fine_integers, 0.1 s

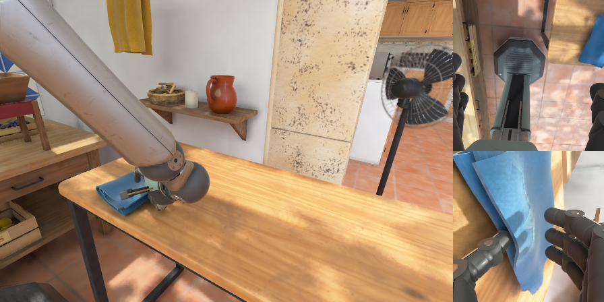R 384 -486 819, 30 83 -47, 16 44 88, 34, tips 0 -27 145, 23 25 146, 0 25 146, -23 25 147. L 482 -63 1307, 0 0 -100, 0 -100 0, 126, tips 0 76 145, 23 -74 147, 0 -74 147, -23 -74 147. Camera 18 -933 1154, 79 47 -39, 52 -86 2
38380,-48597,81861,4396,25071,15122,3392,0,-2666,14472,2303,2466,14631,0,2497,14628,-2303,2503,14661,48190,-6349,130681,-31392,20,34,12610,0,7573,14486,2303,-7405,14655,0,-7405,14655,-2303,-7405,14655

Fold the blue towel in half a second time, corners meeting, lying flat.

38606,-47869,82189,4383,25070,15119,3450,0,-2647,14483,2303,2520,14610,0,2550,14607,-2303,2489,14657,48207,-6348,130676,-31404,20,16,12610,0,7573,14486,2303,-7405,14655,0,-7405,14655,-2303,-7405,14655
